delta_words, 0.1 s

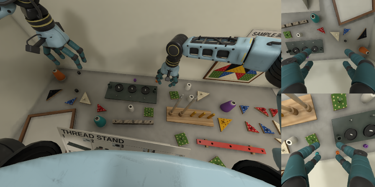R 140 486 371, 0 100 0, -95 0 31, 39, tips 19 -28 131, 19 27 131, -19 28 131, -19 -27 131. L -282 309 338, 1 100 0, -98 1 21, 80, tips 18 48 131, 19 -48 131, -19 -49 131, -19 48 131. Base. Head 5 59. Camera 622, 0 86 51, 100 0 0

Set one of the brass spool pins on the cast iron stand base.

R right 52 down 2 near 8 cw 5 close 4t500502500i500495500m500497499r500503500 L right 0 tipaway 0 open 1t500500500i500500500m500500500r500500500 B500500500
